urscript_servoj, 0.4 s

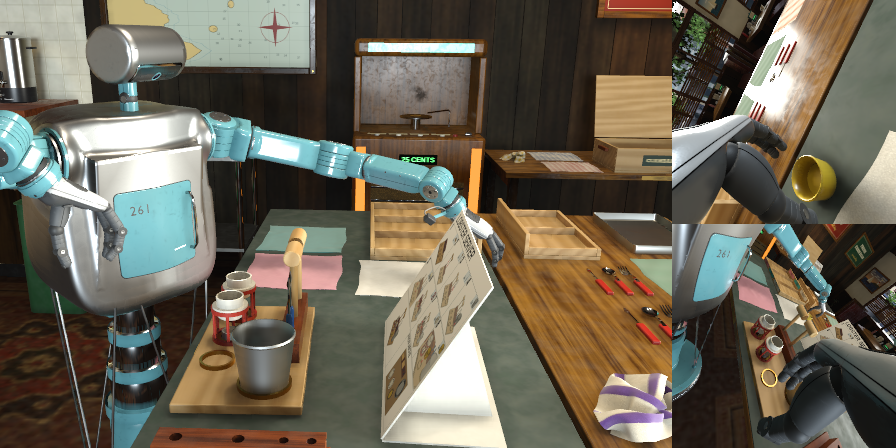R joints 109 80 -85 114 125 -78 -45, 377 -299 263, 0 0 -100, 17 99 0, 50, tips 16 14 125, 21 80 126, 4 79 125. L joints 75 51 -68 44 52 -51 18, 614 597 68, -9 24 -97, -93 -36 0, 80, tips 15 1 124, 21 -94 126, 4 -94 126. Torso joints 326. Base. Camera 1290 -779 601, -61 74 -28, 77 64 1
servoj([1.8960, 1.4016, -1.4883, 1.9855, 2.1755, -1.3617, -0.7871]) # right
rq_move(122) # right
set_thumb([0.016, 0.014, 0.125]) # right
set_index([0.021, 0.080, 0.126]) # right
set_middle([0.004, 0.079, 0.125]) # right
servoj([1.3083, 0.8831, -1.1921, 0.7622, 0.9111, -0.8947, 0.3086]) # left
rq_move(43) # left
set_thumb([0.015, 0.001, 0.124]) # left
set_index([0.021, -0.094, 0.126]) # left
set_middle([0.004, -0.094, 0.126]) # left
set_torso([0.326])
set_base([0.000, 0.000, 0.0000])

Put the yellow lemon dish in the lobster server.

rq_move(121) # right
servoj([1.3073, 0.8727, -1.1926, 0.7461, 0.9074, -0.8910, 0.3131]) # left
set_base([0.000, 0.000, 0.0001])
